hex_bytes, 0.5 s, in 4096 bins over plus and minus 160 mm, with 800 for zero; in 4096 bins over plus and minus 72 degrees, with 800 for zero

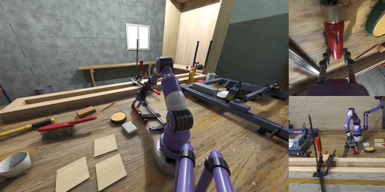R -69 410 666, -43 89 15, -84 -34 -42, 33. Camera 439, 0 43 90, 100 0 0

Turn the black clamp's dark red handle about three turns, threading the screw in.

6D3835870A3C7FA735B27
